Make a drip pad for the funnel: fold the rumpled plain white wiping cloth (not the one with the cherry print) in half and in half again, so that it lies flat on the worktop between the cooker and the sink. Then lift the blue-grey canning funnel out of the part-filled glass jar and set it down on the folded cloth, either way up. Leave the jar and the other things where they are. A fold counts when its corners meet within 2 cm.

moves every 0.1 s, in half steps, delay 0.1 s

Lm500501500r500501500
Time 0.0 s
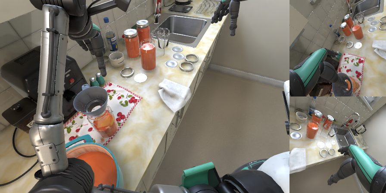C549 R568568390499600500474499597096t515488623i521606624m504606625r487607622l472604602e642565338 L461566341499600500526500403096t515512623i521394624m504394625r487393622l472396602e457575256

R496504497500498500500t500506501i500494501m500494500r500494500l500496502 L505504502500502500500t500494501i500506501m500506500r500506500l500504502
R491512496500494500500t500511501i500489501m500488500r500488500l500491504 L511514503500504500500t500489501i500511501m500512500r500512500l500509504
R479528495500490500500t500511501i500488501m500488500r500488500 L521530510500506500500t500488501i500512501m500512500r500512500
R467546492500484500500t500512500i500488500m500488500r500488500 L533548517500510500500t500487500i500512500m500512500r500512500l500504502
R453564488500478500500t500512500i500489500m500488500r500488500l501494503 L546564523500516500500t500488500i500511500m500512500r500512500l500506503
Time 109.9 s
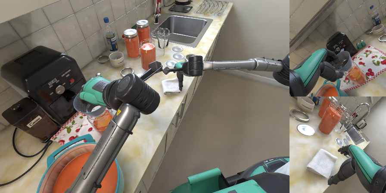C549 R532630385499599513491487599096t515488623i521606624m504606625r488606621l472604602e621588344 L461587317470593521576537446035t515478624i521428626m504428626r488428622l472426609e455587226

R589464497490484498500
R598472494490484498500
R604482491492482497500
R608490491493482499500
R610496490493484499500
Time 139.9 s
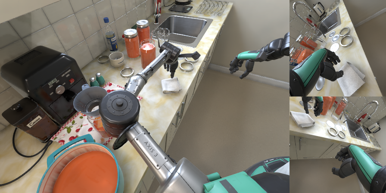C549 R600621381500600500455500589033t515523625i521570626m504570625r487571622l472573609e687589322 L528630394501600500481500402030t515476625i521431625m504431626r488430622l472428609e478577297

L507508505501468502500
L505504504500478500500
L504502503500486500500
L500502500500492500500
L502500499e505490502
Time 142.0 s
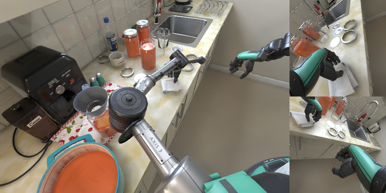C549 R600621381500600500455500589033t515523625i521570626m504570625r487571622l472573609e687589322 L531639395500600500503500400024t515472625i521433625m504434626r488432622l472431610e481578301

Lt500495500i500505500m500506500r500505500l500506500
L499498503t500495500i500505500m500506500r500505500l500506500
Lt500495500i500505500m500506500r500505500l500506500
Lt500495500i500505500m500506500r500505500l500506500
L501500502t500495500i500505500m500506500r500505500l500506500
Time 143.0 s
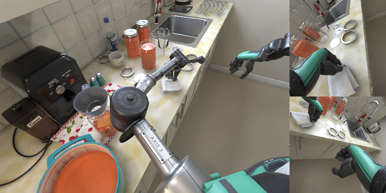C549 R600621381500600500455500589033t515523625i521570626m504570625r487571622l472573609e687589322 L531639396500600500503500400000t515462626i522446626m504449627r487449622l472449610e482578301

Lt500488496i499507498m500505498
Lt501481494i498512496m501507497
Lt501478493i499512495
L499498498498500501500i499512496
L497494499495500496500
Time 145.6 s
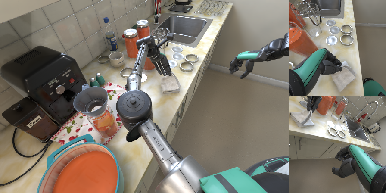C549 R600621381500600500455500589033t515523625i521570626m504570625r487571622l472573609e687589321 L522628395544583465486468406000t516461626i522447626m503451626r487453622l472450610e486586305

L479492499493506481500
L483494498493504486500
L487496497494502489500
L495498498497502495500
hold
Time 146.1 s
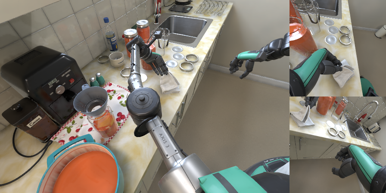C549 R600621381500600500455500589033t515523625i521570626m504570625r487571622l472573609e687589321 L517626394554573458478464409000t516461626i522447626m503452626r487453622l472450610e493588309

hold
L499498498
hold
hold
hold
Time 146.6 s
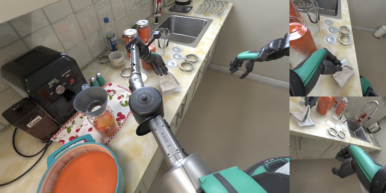C549 R600621381500600500455500589033t515523625i521570626m504570625r487571622l472573609e687589321 L517626394554573457477464410000t516461626i522447626m503452626r487453622l472450610e494588309

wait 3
L495500498503498496500
L489500497503498494500
L481500494505496488500
L480500492506496486500
L476502492506494486500
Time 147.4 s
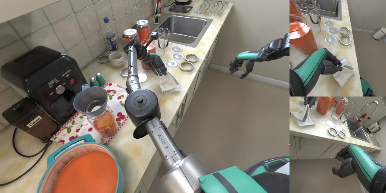C549 R600621381500600500455500589033t515523625i521570626m504570625r487571622l472573609e687589321 L516626394557571460477467408000t516461626i522447626m503452626r487453622l472450610e490589308

L476502492506494486500
L476502492506494486500
L478504491506496486500
L481504494504496487500
L487504496502496490500
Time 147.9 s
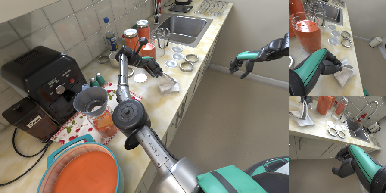C549 R600621381500600500455500589033t515523625i521570626m504570625r487571622l472573609e687589321 L510627392568566467477475406000t516461626i522447626m503452626r487453622l472450610e482593302

L492502497502498495500
hold
hold
hold
hold
L506496499498498505500
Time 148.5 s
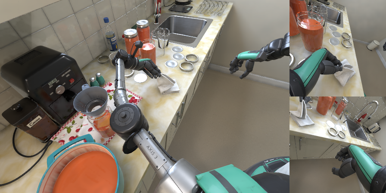C549 R600621381500600500455500589033t515523625i521570626m504570625r487571622l472573609e687589321 L508627392571563468478477405000t516461626i522447626m503452626r487453622l472450610e481595301

L512494501495496512500
L519492502492494520500e493474495
L523492501491494525500
L526492502492494524500
L527498504496496522500
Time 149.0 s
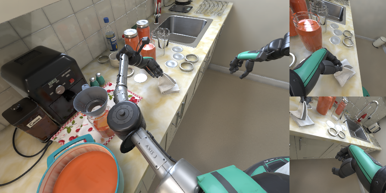C549 R600621381500600500455500589033t515523625i521570626m504570625r487571622l472573609e687589321 L511626392564569468484471406000t516461626i522447626m503451626r487453622l472450610e480591300

L527502504498496522500
L525504505498498519500
L521504505498498514500
L516502505501500511500
L510502502501500506500
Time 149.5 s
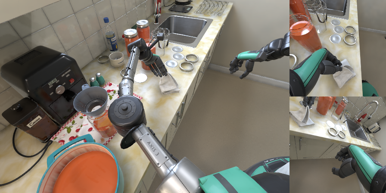C549 R600621381500600500455500589033t515523625i521570626m504570625r487571622l472573609e687589321 L517627393553579467492466406000t515461626i522447626m503451626r487453622l472450610e481587302

hold
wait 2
L500498500
hold
L501494497500502500500
L502488495500504500500
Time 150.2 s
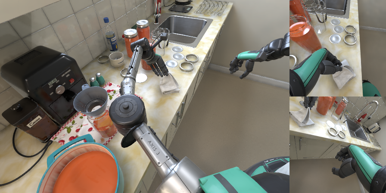C549 R600621381500600500455500589033t515523625i521570626m504570625r487571622l472573609e687589321 L518627393550580468493466406000t515461626i522447626m503451626r487453622l472450610e482586302

L503480492500508500500
L503476492502510499500
L504476491502512499500
L508480489503514501500
L514486488504520503500
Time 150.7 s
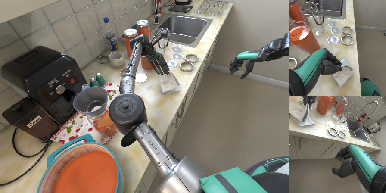C549 R600621381500600500455500589033t515523625i521570626m504570625r487571622l472573609e687589321 L519623392548580465487467406000t515461626i522447626m503451626r487453622l472450610e482585302

L519490485504524503500
L524494485505526504500
L526498484505528504500e511492508
L524500485505530504500
L522500486505530504500
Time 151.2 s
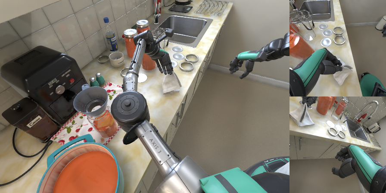C549 R600621381500600500455500589033t515523625i521570626m504570625r487571622l472573609e687589321 L523621388538583459469470410000t516461626i522447626m503451626r487453622l472450610e484584303

L520500487505524504500
L515500490504518503500
L506500495503510501500
hold
hold
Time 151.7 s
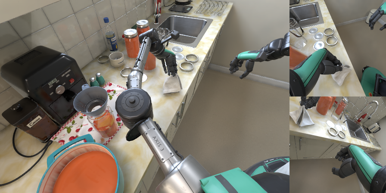C549 R600621381500600500455500589033t515523625i521570626m504570625r487571622l472573609e687589322 L527621385528585456453472416000t516461626i522447626m503452626r487453622l472450610e486584305

hold
L502498499
hold
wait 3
L498502501500498500500
L494502501500496500500
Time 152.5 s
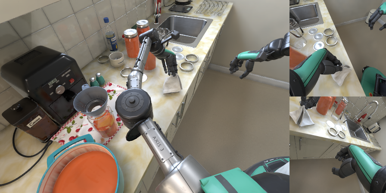C549 R600621381500600500455500589033t515523625i521570626m504570625r487571622l472573609e687589322 L527621385528585456453472416000t516461626i522447626m503452626r487453622l472450610e486584305

L491506500500494500500
L489506501500492500500
L492506502500492500500
L494504501500494500500
hold
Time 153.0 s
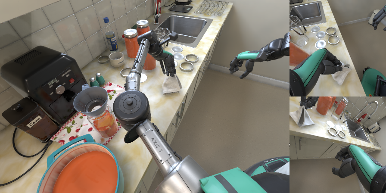C549 R600621381500600500455500589033t515523625i521570626m504570625r487571622l472573609e687589322 L525623386530585457458472414000t516461626i522447626m503452626r487453622l472450610e484584304

hold
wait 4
L495498498501498497500
L489498497502498495500
L481500494501498493500
L478500491500500491500
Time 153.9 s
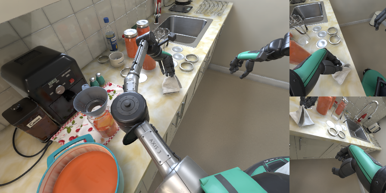C549 R600621381500600500455500589033t515523625i521570626m504570625r487571622l472573609e687589322 L524623386532585459459473413000t516461626i522447626m503452626r487453622l472450610e483585303

L472500490499498489500
L473498491501498488500
L480500492500498491500
L486500494
L492498497501500497500
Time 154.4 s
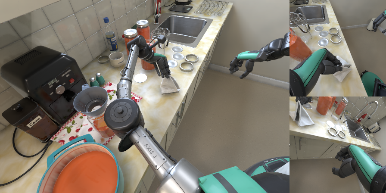C549 R600621381500600500455500589033t515523625i521570626m504570625r487571622l472573609e687589322 L518623384540582459458477412000t516461626i522447626m503452626r487453622l472450610e479588300

L497498499
hold
hold
hold
L503498501499500503500
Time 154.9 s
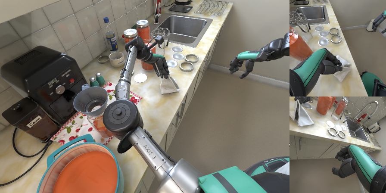C549 R600621381500600500455500589033t515523625i521570626m504570625r487571622l472573609e687589322 L517623383541582459458477412000t516461626i522447626m503452626r487453622l472450610e478588299

L508500503
L513500504499502507500
L516502505500502509500
L514502506498500510500
L512506505497498508500
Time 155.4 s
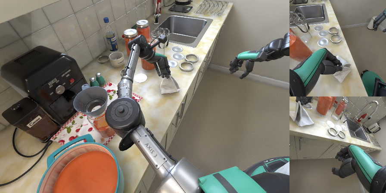C549 R600621381500600500455500589033t515523625i521570626m504570625r487571622l472573609e687589322 L519623384538583459458475413000t516461626i522447626m503452626r487453622l472450610e480587301

L509508504499496507500e504490503
L506508503
L503502501501498502500
hold
hold
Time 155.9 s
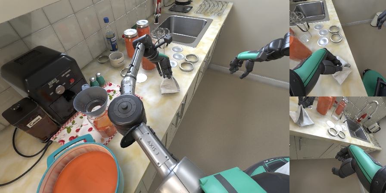C549 R600621381500600500455500589033t515523625i521570626m504570625r487571622l472573609e687589322 L521625385534584459461473412000t516461626i522447626m503452626r487453622l472450610e481586301

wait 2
L502504504500496504500
L505506509500492509500
L508510516499486516500
L511512521498482519500
L512516523499480521500
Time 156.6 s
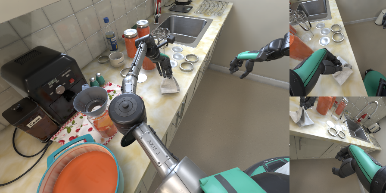C549 R600621381500600500455500589033t515523625i521570626m504570625r487571622l472573609e687589322 L522626387531586460468470410000t516461626i522447626m503452626r487453622l472450610e482585302

L511518521498480522500
L511520521498480522500
L513520520499480523500
L512522519499482523500
L513524516497482524500
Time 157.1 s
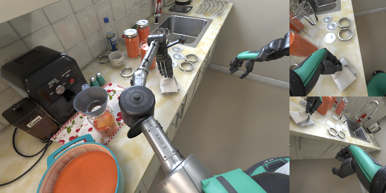C549 R600621381500600500455500589033t515523625i521570626m504570625r487571622l472573609e687589322 L525631393521591463490465407000t515461626i522447626m503451626r487453622l472450610e488582306

L512524514497482524500
L514524513497484524500
L510520511497488520500
L508516507497490515500
L504508503500494509500
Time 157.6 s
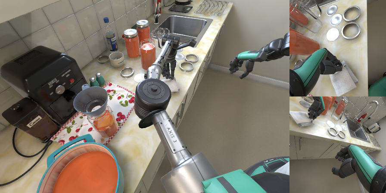C549 R600621381500600500455500589033t515523625i521570626m504570625r487571622l472573609e687589322 L527637396508592463510462408000t515461626i522447626m503451626r487453622l472450610e498581311

L502504499500498504500
hold
hold
L501500502
L500500504497500499500
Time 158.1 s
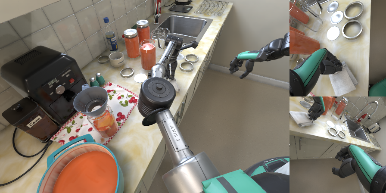C549 R600621381500600500455500589033t515523625i521570626m504570625r487571622l472573609e687589322 L527639397505593462515462409000t515461626i522447626m503451626r487453622l472450610e500581312

L500500509495500498500
L499502512492502497500
L498502510492502497500
L499502507495500498500
hold
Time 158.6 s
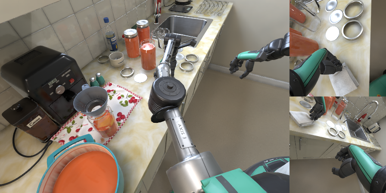C549 R600621381500600500455500589033t515523625i521570626m504570625r487571622l472573609e687589322 L527639399507590457513457411000t515461626i522447626m503451626r487453622l472450610e508583314

hold
hold
L499500503503500501500t501483495i499509497m501503498r500498500l500499500
L500502504505500502500t501496497i500496500m501493499r499489501l499493501
L499502507511500503500t500511499i499486500m501484500r499480500l499481501
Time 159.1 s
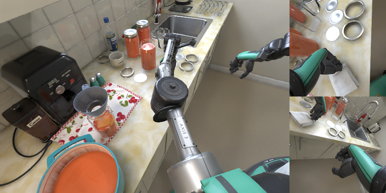C549 R600621380500600500455500589033t515523625i521570626m504570625r487571622l472573609e687589322 L527639399507590458514457411000t515461626i522447626m503451626r487452622l472450610e510584315

L497500506513500504500t500517498i499482499m500481500r500479500l500482500
L497500506514500502500t500518499i499484498m500487499l501487499e467488488
L497500508514500502500t500510499i500491498m500491499r501493499l501494499
L499502507514500502500t500503500i500497500m500496500l501494499
L499504507515500503500
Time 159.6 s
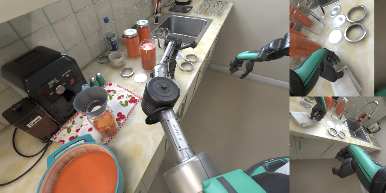C549 R600621380500600500455500589033t515523625i521570626m504570625r487571622l472573609e687589322 L527640402504595469514468406034t515478624i521429625m504430625r487429622l472430610e503582313

L499504507515500503500
L499504507514500502500
L498506505513500500500
L500506504512500501500
hold
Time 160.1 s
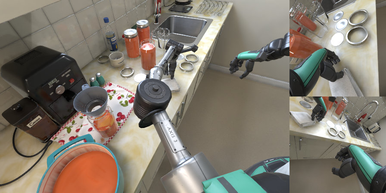C549 R600621381500600500455500589033t515523625i521570626m504570625r487571622l472573609e687589322 L526641404503598481515481403035t515478625i521428626m504429626r488428621l473426609e497581310

hold
hold
L500494500
L497484499
L497468499500498500500
L495454496501496502500
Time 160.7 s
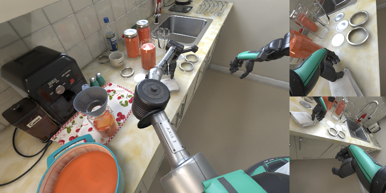C549 R600621381500600500455500589033t515523625i521570626m504570625r487571622l472573609e687589322 L526640405503598483515482403035t515478625i521428626m504429626r488428621l473426609e496580310

L493438490504492503500e489464488
L486426482506488503500e481450481
L477414473510482506500
L471410466512476510500
L465412455512472510500
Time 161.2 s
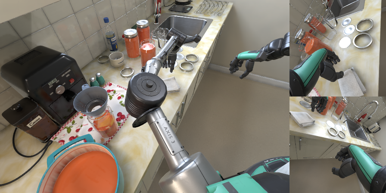C549 R600621381500600500455500589033t515523625i521570626m504570625r487571622l472573609e687589321 L523625402501599487524487404035t515478625i521428626m504429626r488428621l473426609e492571306

L460420444512472510500
L451432431512472510500e450452438
L443442421512472510500e449456432
L439450412512474510500
L438456406510474511500
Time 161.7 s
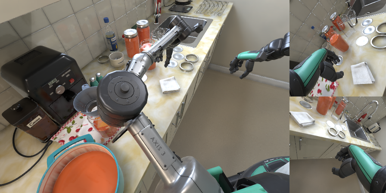C549 R600621381499600500455500589033t515523625i521570626m504570625r487571622l472573609e687589321 L512606387494600499547502412035t515478625i521428626m504429626r488428621l473426609e481558292

L435458405510474511500
L435458405510472511500
L435458405510472511500e461490421
L437458404510474511500
L438460406510474511500
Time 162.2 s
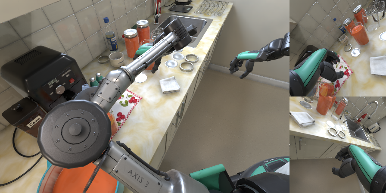C549 R600621381500600500455500589033t515523625i521570626m504570625r487571622l472573609e687589322 L495594364485599508565516426035t515478625i521428626m504429626r488428621l473426609e468555272

L437464409509474509500
L437472413508476507500
L441480416508478507500
L443492421506480508500
L446500427505482506500
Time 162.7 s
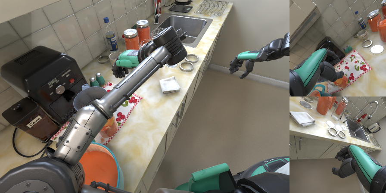C549 R600621381500600500455500589033t515523625i521570626m504570625r487571622l472573609e687589321 L479586342476596514577528443035t515478625i521428626m504429626r488428621l473426609e459561253

L447504428504484507500
L447506428505484506500
L453506434505486504500
L460504444505488504500
L471502461502492504500
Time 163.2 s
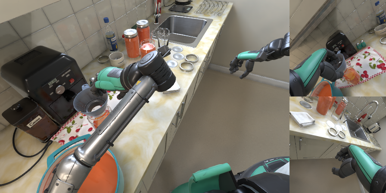C549 R600621380500600500455500589033t515523625i521570626m504570625r487571622l472573609e687589322 L466586324469594516583535457035t515478625i521428626m504429626r488428621l473426609e454575238

L480502474499494503500
L491502487
hold
L500500500
hold
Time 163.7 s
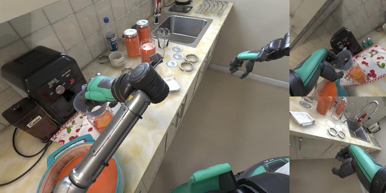C549 R600621381500600500455500589033t515523625i521570626m504570625r487571622l472573609e687589322 L461587318466593516584537461035t515478625i521428626m504429626r488428621l473426609e454581233

Lt500496500i500504500m500503500r500502500l500503500
L496508502t500493500i500506500m500506500r500504500l500505500
L493518504i500506500
L488532506t500494500i500506500m500506500r500504500l500505500
L484540508503500501500t500495500i500506500m500506500r500504500l500505500
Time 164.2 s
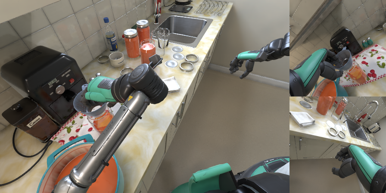C549 R600621380500600500455500589033t515523625i521570626m504570625r487571622l472573609e687589322 L461588318466593515584537460024t515473625i521434626m504434626r488431621l473430609e454582233

L486540507t500496500i500506500m500506500r500504500l500505500
L491528505t500495500i500507500m500506500r500504500l500505500
L495514503t500495500i500507500m500506500r500504500l500505500
Lt500495500i500507500m500506500r500504500l500504500
Lt500495499i500507499m500506499r500504500l500505500
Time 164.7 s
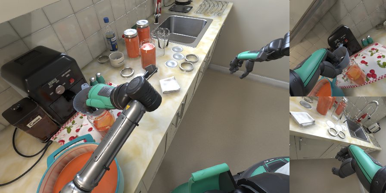C549 R600621380500600500455500589033t515523625i521570626m504570625r487571622l472573609e687589322 L458596320466592516584538461008t515465625i521443626m504442626r488437621l472437609e454586231

Lt500498499i500504499m500503499r500505500l501505500
Lt501487495i499508497m500503498r500509500l501510500
Lt503473488i499514493m501506496r500511500
Lt505464481i498519490m501508495
Lt503468484i498518491m501506497r501505498
